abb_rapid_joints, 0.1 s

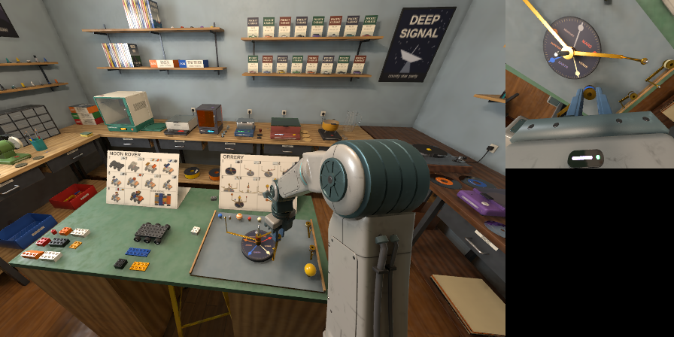R joints -4 19 8 118 -4 43 -26, 477 81 129, 0 0 -100, 64 -77 0, 23. Torso joints 524. Base. Camera 13 155 717, 85 5 -53, 5 -100 0
MoveAbsJ [-4.3,18.9,7.8,118.1,-3.8,43.3,-25.5], vmax, fine, tool0;
g_MoveTo 22.9;
Set_torso [523.5];
Set_base [0.0,0.0,0.0];

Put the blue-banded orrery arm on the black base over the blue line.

MoveAbsJ [-10.2,18.7,6.5,111.1,-2.8,50.4,-10.0], vmax, fine, tool0;
g_MoveTo 0.0;
Set_base [0.1,0.0,0.0];
